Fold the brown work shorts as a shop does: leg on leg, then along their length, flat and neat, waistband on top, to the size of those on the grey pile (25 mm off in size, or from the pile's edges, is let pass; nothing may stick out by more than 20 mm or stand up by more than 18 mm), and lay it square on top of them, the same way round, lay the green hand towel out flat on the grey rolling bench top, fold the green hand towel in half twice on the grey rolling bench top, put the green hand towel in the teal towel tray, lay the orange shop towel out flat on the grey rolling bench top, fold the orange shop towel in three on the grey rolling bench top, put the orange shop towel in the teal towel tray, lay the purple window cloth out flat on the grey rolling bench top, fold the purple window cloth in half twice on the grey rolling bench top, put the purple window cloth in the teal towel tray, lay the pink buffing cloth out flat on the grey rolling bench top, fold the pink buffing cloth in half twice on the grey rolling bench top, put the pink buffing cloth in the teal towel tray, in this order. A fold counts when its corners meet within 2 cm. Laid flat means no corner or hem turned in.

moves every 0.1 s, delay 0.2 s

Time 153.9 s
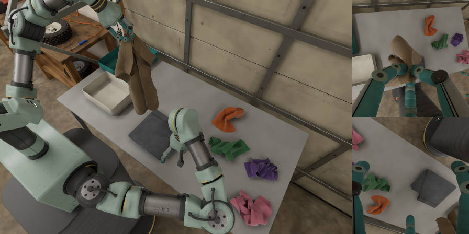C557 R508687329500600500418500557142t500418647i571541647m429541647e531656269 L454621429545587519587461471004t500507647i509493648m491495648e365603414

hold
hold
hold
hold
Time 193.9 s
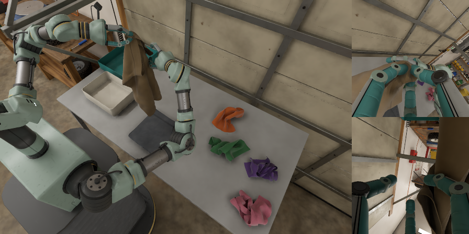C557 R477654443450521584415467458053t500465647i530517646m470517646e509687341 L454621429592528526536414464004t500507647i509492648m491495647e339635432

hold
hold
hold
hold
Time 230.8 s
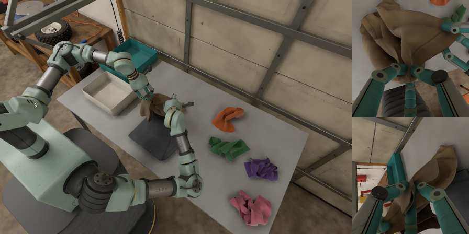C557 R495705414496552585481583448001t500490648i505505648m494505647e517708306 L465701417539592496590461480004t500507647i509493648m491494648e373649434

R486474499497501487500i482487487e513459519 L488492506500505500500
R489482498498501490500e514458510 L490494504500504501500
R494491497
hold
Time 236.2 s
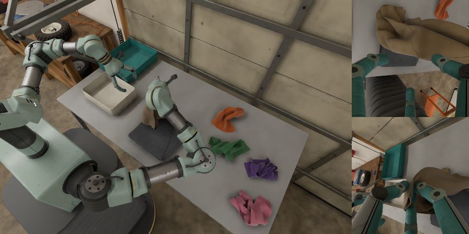C557 R481677414492556582522581446001t500490648i504505648m494506647e525678317 L439689428551585490585451519082t500549647i542475647m458476646e341651436

R492486499500489495500 L488508502490483496500
R493488499499491496500 L490507501490483496500
R495490499500494498500 L491508500490483496500
R496491498500497499500 L492509499490483495500
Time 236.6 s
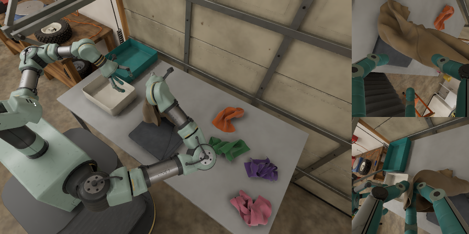C557 R477672414484558580536579450001t500490648i504505648m494506647e525672319 L434693430558581491574452546082t500549647i542475647m458476646e330658435

R497493497 L492511499490483495500
R497493497 L492511499490483496500
R497494497 L493512498490483496500
R496493498 L494513497490484496500
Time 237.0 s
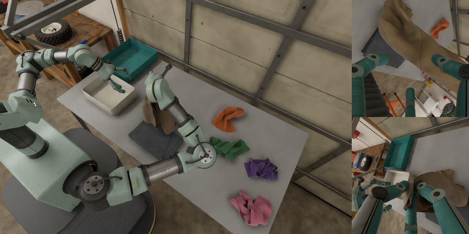C557 R476670414483558580538579451001t500490648i504505648m494505647e525671320 L431697431565576494559455567082t500549647i542475647m458476646e323663433

R497494498 L494515497489483496500
R497494498 L493515498489483496500
R497494497 L493516497490483495500
R497494497 L494517496490483495500
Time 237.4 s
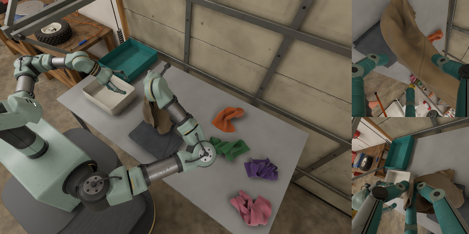C557 R475668414483558580538579451001t500490648i504505648m494505647e524669321 L429703430569572498541463584082t500549647i542475647m458476646e318669431

R497495497 L495518495490483496500
R498496497 L496518496490483496500
R498497498 L496517496491484496500
L497516496491485496500e495512496
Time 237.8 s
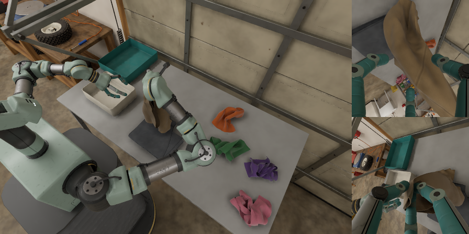C557 R474667413483558580538579451001t500490648i504505648m494505647e524668321 L427709430573568505519472594082t500549647i542475647m458476646e314674429

L497514497492488497500
L499511497494491498500
R500498498 L500506497497494499500
L500502497
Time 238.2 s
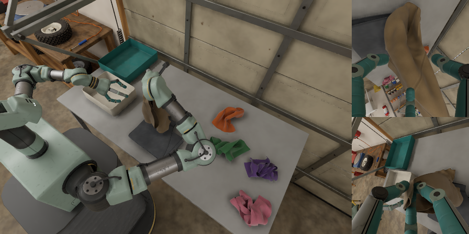C557 R474666413483558580538579451001t500490648i504505648m494505647e524668321 L426715429575566510503482598082t500549647i542475647m458476646e312678427

hold
L500499498500500500500
hold
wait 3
R501498497 L501499498
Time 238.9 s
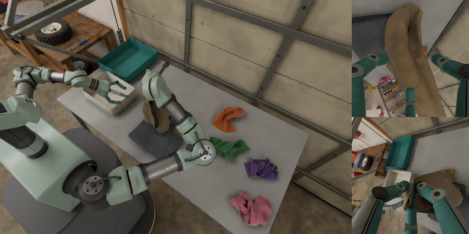C557 R474666413483558580538579451001t500490648i504505648m494505647e524668321 L426716429575566511500483599082t500549647i542475647m458476646e312679427

hold
hold
L500499498
hold
hold
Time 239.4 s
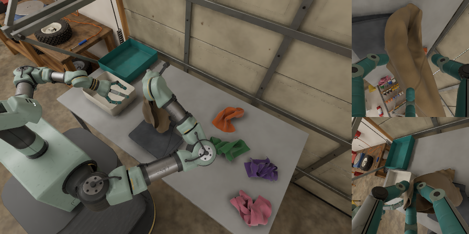C557 R474666413483558580538579451001t500490648i504505648m494505647e524668321 L427716429575566511500483599082t500549647i542475647m458476646e312679427

hold
R496500495 L499497496500501501500t500495500i496503500m504503500
R492502490 L497495495501503503500
R486506485 L495493492502505505500t500495500i496503500m504503500
R482510483 L494493490503507507500t500495500i496502500m504502500
R479516481 L493493488503509510500t500495500i496502500m504502500
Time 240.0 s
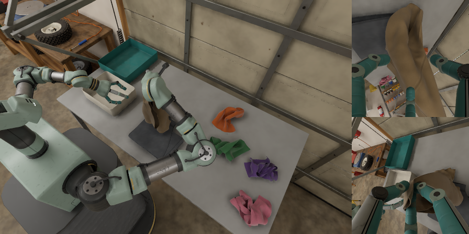C557 R472667411483558580538579451001t500490648i504505648m494505647e524669321 L426715428573567510503483598074t500544647i539478647m461478646e313678428

R479521481 L493494487503510512500t500499500i498501500m502500500
R483526484 L492496485503511513500t500490498i488507497m512507497
R488531488 L492499483503512513500t500499500i498501500m502501500
R492534492 L492503482504511512500t500492498i490505498m509506498
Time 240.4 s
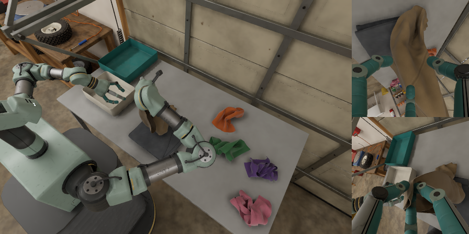C557 R465674405483558580538579451001t500490648i504505648m494505647e524673320 L423714424565576505516480597066t500540647i536479647m464479646e316673430

R494536494 L493507482503511512500t500504501i504498502m496498502
R495536495 L496510483503510512500i503498501m497498501
R497535497500499500500 L499511484503511512500
R504533500500497500500 L503512485504512512500
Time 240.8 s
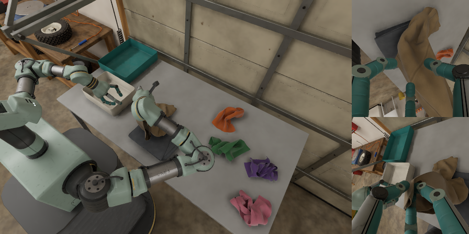C557 R462687403483558580538579451001t500490648i504505648m494505647e524682317 L420716418553585500532480593055t500536646i530483646m470483646e321670432

R513530504500494500500 L506514486504512513500e537491510
R521525508500493500500 L509515488504512513500
R526521511500493500500 L510516488504511513500
R528519513500494500500 L510517488504511513500
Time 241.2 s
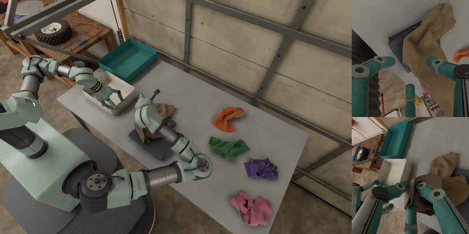C557 R464699404479558579540579453001t500490648i504505648m494505647e524691311 L421721413539592497548483586062t500539647i533481647m467481646e333667436

R527519514500494500500 L510517487504510512500
R525521514 L509517487502507508500
R523522514501497500500 L509517486501504504500
R523523514 L508517487
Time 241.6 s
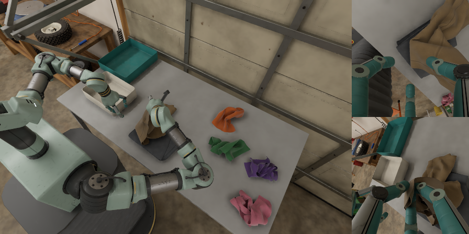C557 R474707409473558576544578456001t500490648i504505648m494505647e524694306 L425728409524597497562488578062t500539647i533481647m467481646e347667438

R523522514 L508518488
R524521515 L507518488
R523521515 L507518488
R522520515 L507517489
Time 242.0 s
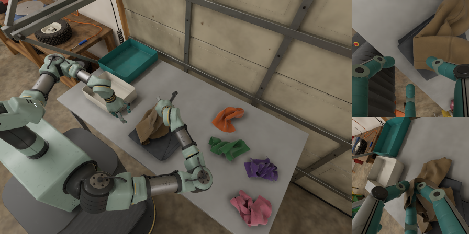C557 R483716415471558576544579457001t500490648i504505648m494505647e523698305 L428735405521598496564489576062t500539647i533481647m467481646e353671437

R521518513 L507516491
R518514510 L505513493
R514510506 L503509495
R507505503500501499500 L501504497
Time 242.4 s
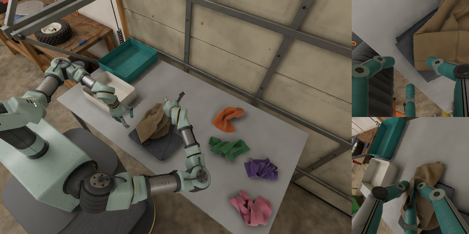C557 R491723420471558576544579457001t500490648i504505648m494505647e521700307 L431742401521598496564489576062t500539647i533481647m467481646e357676437

hold
hold
hold
hold
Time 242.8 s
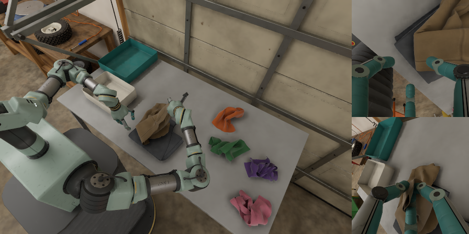C557 R494726422472558576544578457001t500490648i504505648m494505647e521700307 L432743400522598496564489576062t500539647i533481647m467481646e358677436

hold
R498498500 L499499500
hold
R498498500
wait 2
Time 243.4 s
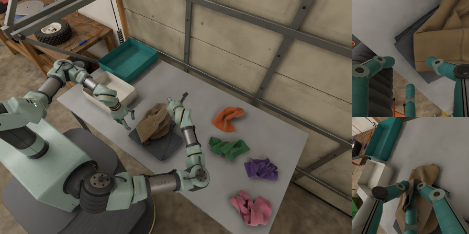C557 R494726422472558576544578457001t500490648i504505648m494505647e521700308 L432744401522598496564489576062t500539647i533481647m467481646e358677436

R500496502
R500493504
R501488507
R501485509
R502481513
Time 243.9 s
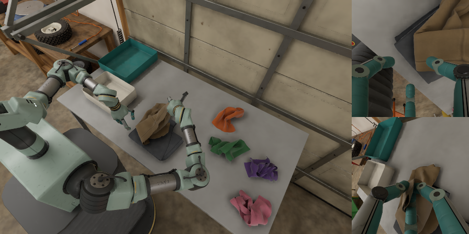C557 R494724423472558576544578457001t500490648i504505648m494505647e521699309 L432744401522598496564489576062t500539647i533481647m467481646e358677436

R502481515
R503481516
R503482515
R503482514
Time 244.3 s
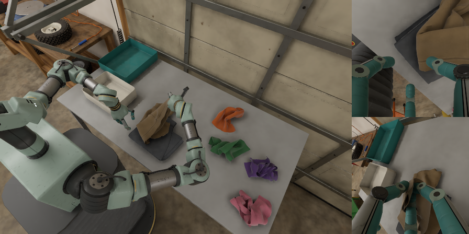C557 R495719428472558576544578457001t500490648i504505648m494505647e521695315 L432744401522598496564489576062t500539647i533481647m467481646e358677436

R502484512
R502486509
R501489506
hold
